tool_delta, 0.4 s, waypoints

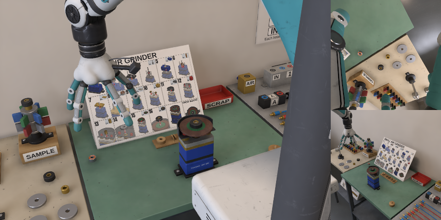R -182 465 770, 0 100 0, -93 0 -37, 158, tips 0 -90 147, 113 -36 129, 53 73 147, -53 73 147, -112 -36 130. Base. Camera 775, -3 53 85, 100 5 0

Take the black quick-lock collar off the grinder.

R496441514500500512484t500512500i500500500m493490500r507490500l500500500 B500500500
